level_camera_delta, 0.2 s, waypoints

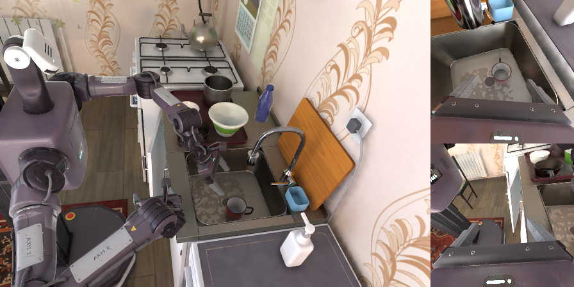R -104 779 543, -33 54 77, 94 10 33, 110. L 135 819 660, 63 77 -13, -21 0 -98, 110. Camera 1707, 9 69 72, 99 -13 0

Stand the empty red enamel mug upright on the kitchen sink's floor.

done
